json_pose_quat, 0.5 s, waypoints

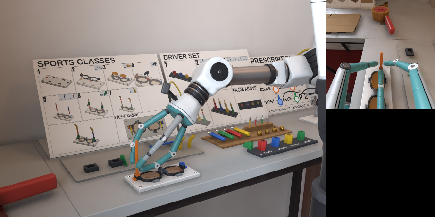R 372 220 49, 3 74 -67, 86 -36 -36, 19, tips 0 -16 199, 14 8 200, -13 8 199. Camera -278 584 369, 81 -54 -24, -55 -83 0
{"arm": {"position": [0.372, 0.220, 0.049], "rotation": [0.343, -0.798, -0.447, -0.212], "gripper": 0.019, "thumb": [0.000, -0.016, 0.199], "index": [0.014, 0.008, 0.200], "middle": [-0.013, 0.008, 0.199]}}

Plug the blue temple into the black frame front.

{"arm": {"position": [0.372, 0.199, 0.067], "index": [0.014, 0.009, 0.199], "middle": [-0.014, 0.008, 0.199]}}
